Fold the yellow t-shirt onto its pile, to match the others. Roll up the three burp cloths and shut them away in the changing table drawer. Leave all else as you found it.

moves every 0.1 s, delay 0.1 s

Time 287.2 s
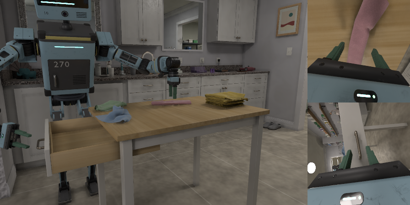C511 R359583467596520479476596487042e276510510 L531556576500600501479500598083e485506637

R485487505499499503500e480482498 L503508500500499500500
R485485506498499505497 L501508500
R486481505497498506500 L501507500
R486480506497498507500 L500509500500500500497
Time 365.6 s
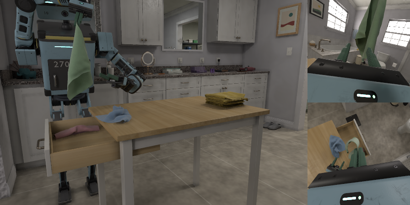C511 R410456507489587451406475477002e339417532 L435515525454466418413500549049e469529647

hold
hold
L499497496499499502500
L498494493499498504503
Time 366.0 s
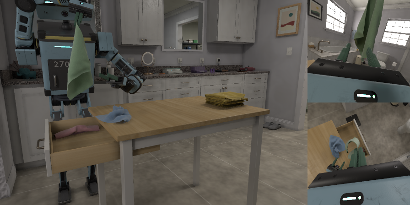C511 R410456507489587451406475477002e339417532 L435514525455465418413499549049e468530647

L497493491499498506500
L496491490498498506493
L496491488498497506500
L495490488498497506494
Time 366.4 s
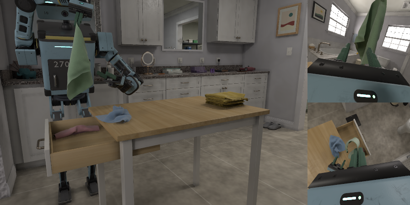C511 R410456507489587451406475477002e339417532 L433510520461459418411493546045e463535642

L494491489499498505500
L494491490499498504500
L494492490499498504500
L493493490499499503500
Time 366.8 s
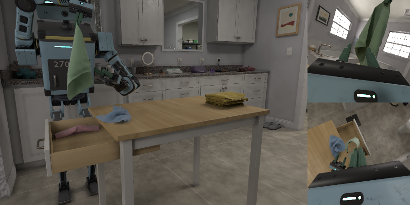C511 R410456507489587451406475477002e339417532 L430506515467455417411487543044e458539638

L492494491500499502503
L492494491500499502500
L492495492500499502495
L491495493
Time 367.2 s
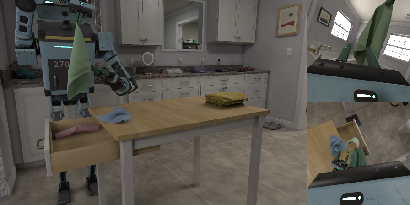C511 R410456507489587451406475477002e339417532 L427504512469454417411485542042e454541633

L490496494
L490496495
L491497496
L492498497
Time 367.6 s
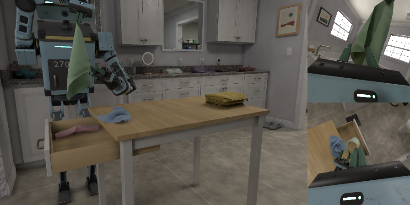C511 R410456507489587451406475477002e339417532 L423502509469454417411485542042e452542630

L495499498
hold
hold
hold
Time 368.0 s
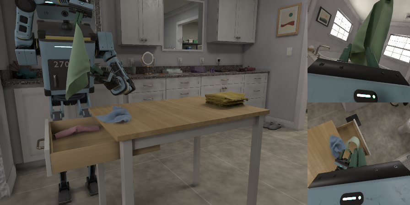C511 R410456507489587451406475477002e339417532 L422502509469454417411485542042e451543629

hold
hold
hold
hold
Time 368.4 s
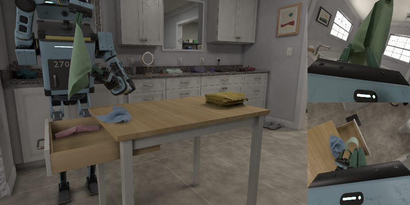C511 R410456507489587451406475477002e339417532 L422502509469454417411485542042e451543629

hold
hold
hold
hold
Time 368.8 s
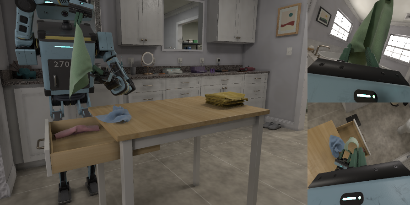C511 R410456507489587451406475477002e339417532 L422502509469454417411485542042e451543629

hold
hold
hold
hold
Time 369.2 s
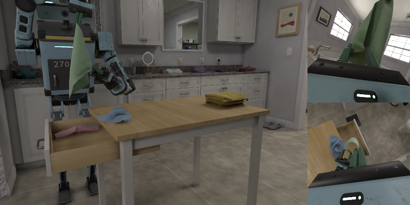C511 R410456507489587451406475477002e339417532 L422502509469454417411485542042e451543629

hold
hold
hold
hold
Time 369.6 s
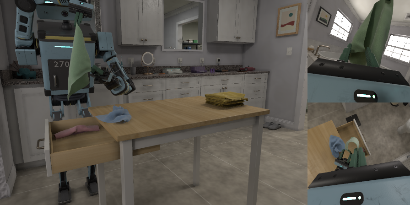C511 R410456507489587451406475477002e339417532 L422502509469454417411485542042e451543629

hold
hold
hold
hold
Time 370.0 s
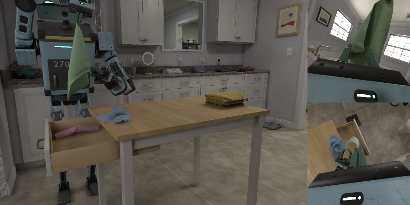C511 R410456507489587451406475477002e339417532 L422502509469454417411485542042e451543629

L500501502499500500509
L499501503499500500517
L499501504500500500500
L499500503
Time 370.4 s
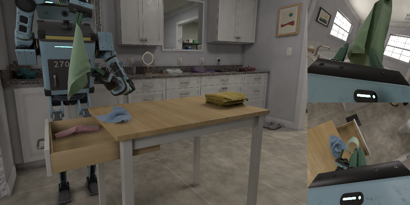C511 R410456507489587451406475477002e339417532 L421502510469453417411485542059e451543630

hold
L499499498
L498498496
L497498495500500500503
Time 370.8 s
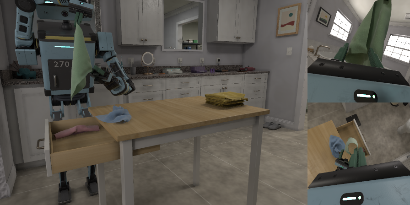C511 R410456507489587451406475477002e339417532 L421502509469453417411485542059e450543630

L498498496500500500503
L498498497500500500503
L499499498500500500495
hold
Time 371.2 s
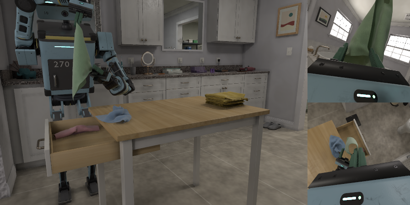C511 R410456507489587451406475477002e339417532 L420501508469453417411485542057e450543628

hold
hold
hold
hold
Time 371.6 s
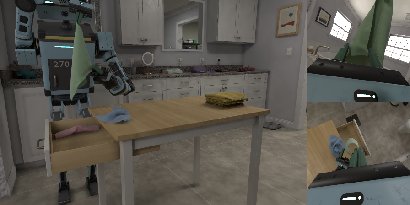C511 R410456507489587451406475477002e339417532 L420501508469453417411485542057e450543628

hold
hold
hold
hold
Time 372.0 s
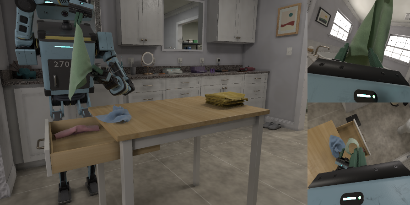C511 R410456507489587451406475477002e339417532 L420501508469453417411485542057e450543628

hold
hold
hold
hold
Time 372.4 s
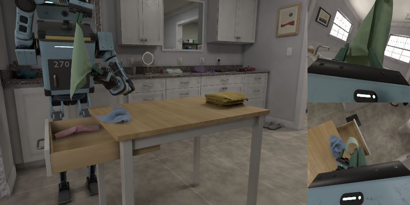C511 R410456507489587451406475477002e339417532 L420501508469453417411485542057e450543628

hold
hold
hold
hold
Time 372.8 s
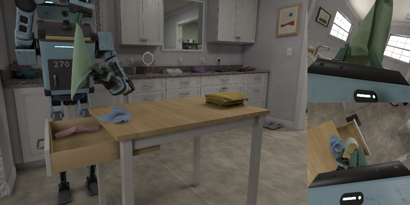C511 R410456507489587451406475477002e339417532 L420501508469453417411485542057e450543628

hold
hold
hold
hold
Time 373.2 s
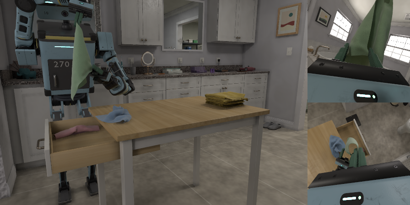C511 R410456507489587451406475477002e339417532 L420501508469453417411485542057e450543628

hold
hold
hold
hold
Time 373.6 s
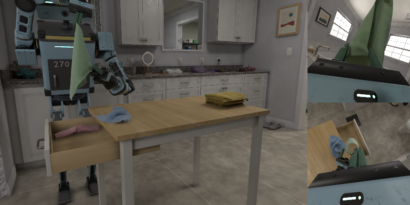C511 R410456507489587451406475477002e339417532 L420501508469453417411485542057e450543628

hold
hold
hold
hold
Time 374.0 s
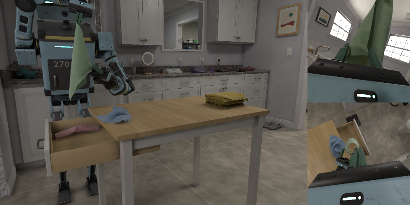C511 R410456507489587451406475477002e339417532 L420501508469453417411485542057e450543628

hold
hold
hold
hold
hold
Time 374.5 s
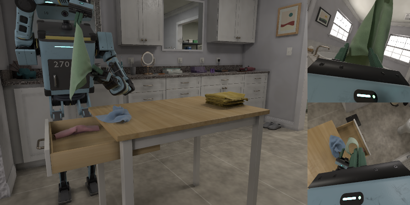C511 R410456507489587451406475477002e339417532 L420501508469453417411485542057e450543628

hold
hold
hold
hold
hold
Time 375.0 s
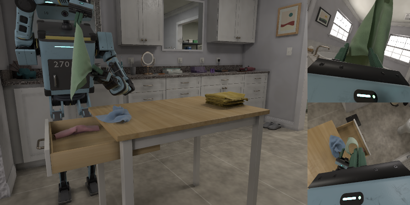C511 R410456507489587451406475477002e339417532 L420501508469453417411485542057e450543628

hold
hold
hold
hold
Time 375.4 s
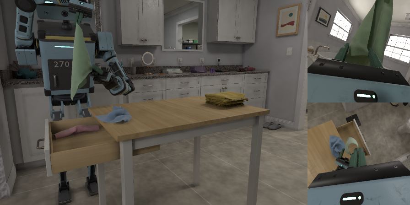C511 R410456507489587451406475477002e339417532 L420501508469453417411485542057e450543628

hold
L500500500500495500497
L499500500500490500500
L499499501500487500497
L499499502500486500500
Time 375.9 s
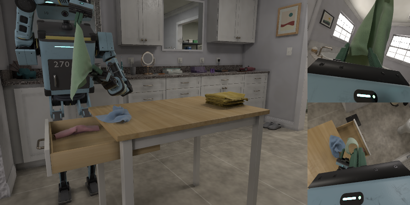C511 R410456507489587451406475477002e339417532 L420501508477453415407485533052e440548629

L500500502500486500500
L500500502500486500497
L500499503500486500500
L499499503500487500497
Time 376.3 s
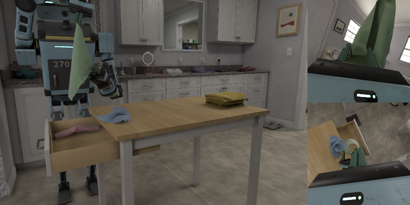C511 R410456507489587451406475477002e339417532 L420501509496453412402485513049e420553630

L499500502500489500500
L500500501500491501500
hold
L500499500500498500500
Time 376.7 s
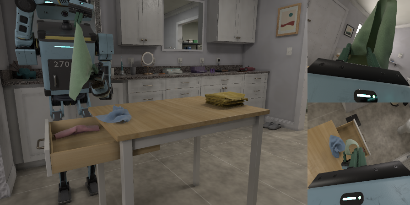C511 R410456507489587451406475477002e339417532 L420501510509454412401484498046e406554630

hold
L500500500500500500505
hold
L500500500500500500497
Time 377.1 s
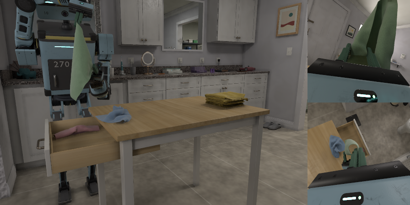C511 R410456507489587451406475477002e339417532 L420501510510454412401485497051e406554630

hold
hold
hold
hold
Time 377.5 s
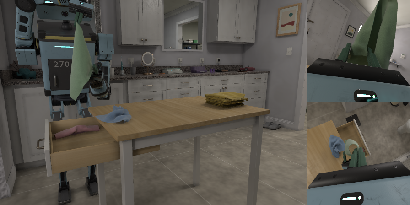C511 R410456507489587451406475477002e339417532 L420501510510454412401485497048e406554630

hold
hold
hold
hold
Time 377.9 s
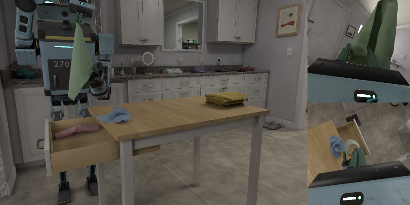C511 R410456507489587451406475477002e339417532 L420501510510454412401485497048e406554630

hold
hold
hold
L501501504500500500497
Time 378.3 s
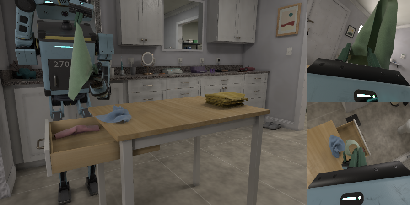C511 R410456507489587451406475477002e339417532 L420501510510454412401485497048e406554630

L503503507
L504503507
L505502506
L505501503
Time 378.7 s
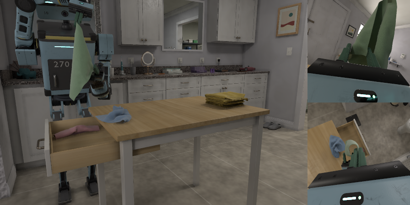C511 R410456507489587451406475477002e339417532 L421502512510454412401485497045e407554633

L505501501
L505500499
L505500497500500500503
L505500497500500500503
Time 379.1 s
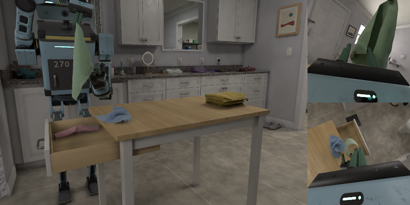C511 R410456507489587451406475477002e339417532 L423502513510453412401485497046e409554633

L504500498500500500496
hold
hold
hold
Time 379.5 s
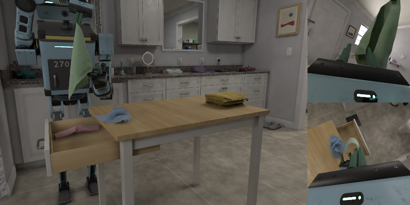C511 R410456507489587451406475477002e339417532 L425502512510453412401485497044e410554632

hold
hold
hold
hold
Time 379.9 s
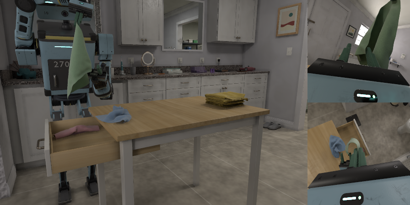C511 R410456507489587451406475477002e339417532 L425502512510453412401485497044e410554632

hold
hold
hold
hold
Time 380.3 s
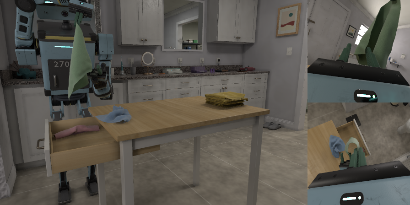C511 R410456507489587451406475477002e339417532 L425502512510453412401485497044e410554632

hold
hold
hold
hold
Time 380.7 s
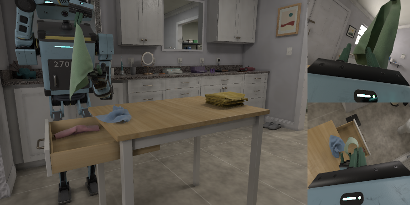C511 R410456507489587451406475477002e339417532 L425502512510453412401485497044e410554632

hold
hold
hold
hold
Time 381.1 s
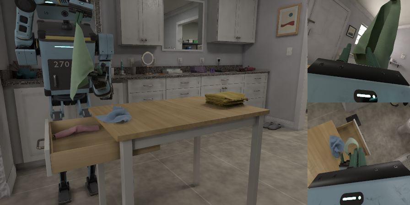C511 R410456507489587451406475477002e339417532 L425502512510453412401485497044e410554632

hold
hold
hold
hold
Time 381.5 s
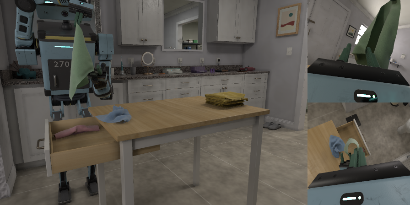C511 R410456507489587451406475477002e339417532 L425502512510453412401485497044e410554632

hold
hold
hold
hold
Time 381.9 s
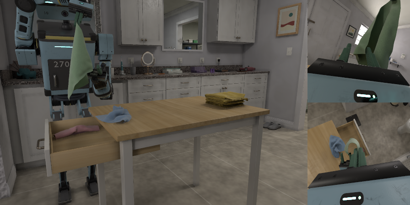C511 R410456507489587451406475477002e339417532 L425502512510453412401485497044e410554632

hold
hold
hold
hold
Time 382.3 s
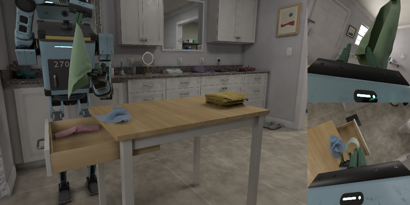C511 R410456507489587451406475477002e339417532 L425502512510453412401485497044e410554632

hold
hold
hold
hold
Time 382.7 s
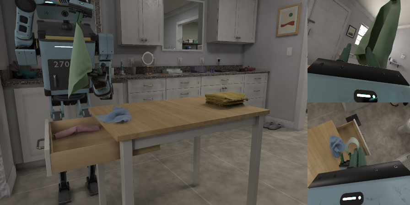C511 R410456507489587451406475477002e339417532 L425502512510453412401485497044e410554632

hold
hold
hold
hold
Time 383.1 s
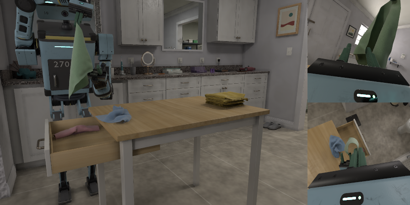C511 R410456507489587451406475477002e339417532 L425502512510453412401485497044e410554632

hold
hold
hold
hold
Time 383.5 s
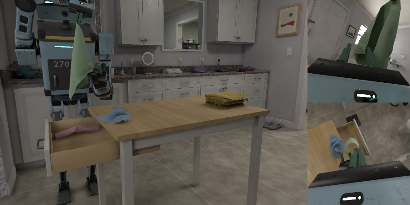C511 R410456507489587451406475477002e339417532 L425502512510453412401485497044e410554632

hold
hold
hold
hold
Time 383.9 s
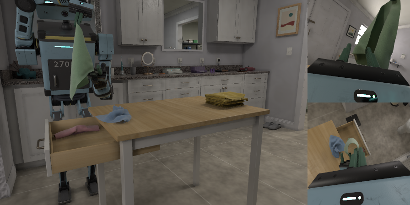C511 R410456507489587451406475477002e339417532 L425502512510453412401485497044e410554632

hold
L498497496500500500503
L496495493500500500482
L494495493
L493497495500500500463
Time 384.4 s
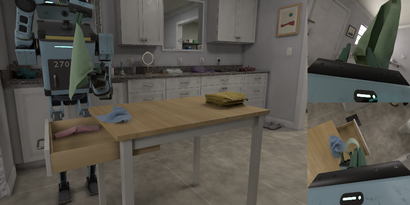C511 R410456507489587451406475477002e339417532 L423501510510454412401485497032e409554630

L493498497
L493498499500500500491
L494499500500500500495
L496499500
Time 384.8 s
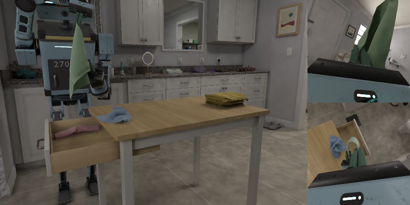C511 R410456507489587451406475477002e339417532 L420500509510453412401485497002e406554628

L498500500
L499500500
hold
hold
